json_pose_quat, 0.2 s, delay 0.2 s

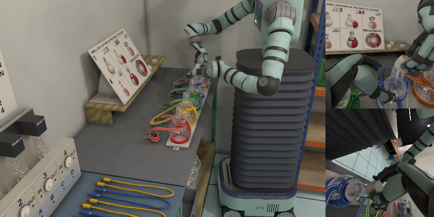R 365 4 988, 24 32 -91, -76 65 3, 27, tips 13 19 104, 20 58 105, 5 60 106. L 376 61 949, -1 -77 -64, -99 8 -9, 68, tips 13 1 104, 20 -79 106, 6 -80 105. Base. Camera 397 1649 1596, 9 -88 -47, -100 -8 -5
{"right": {"position": [0.365, 0.004, 0.988], "rotation": [0.182, -0.408, 0.889, 0.097], "gripper": 0.027, "thumb": [0.013, 0.019, 0.104], "index": [0.020, 0.058, 0.105], "middle": [0.005, 0.060, 0.106]}, "left": {"position": [0.376, 0.061, 0.949], "rotation": [0.284, 0.599, -0.679, 0.316], "gripper": 0.068, "thumb": [0.013, 0.001, 0.104], "index": [0.020, -0.079, 0.106], "middle": [0.006, -0.080, 0.105]}, "base": [0.000, 0.000, 0.000]}

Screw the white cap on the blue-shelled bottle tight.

{"right": {"position": [0.372, 0.014, 0.987], "rotation": [0.179, -0.409, 0.890, 0.093], "gripper": 0.013, "thumb": [0.015, 0.039, 0.099], "index": [0.019, 0.049, 0.103], "middle": [0.005, 0.049, 0.103]}, "left": {"position": [0.374, 0.039, 0.932], "index": [0.020, -0.080, 0.105], "middle": [0.005, -0.080, 0.105]}}
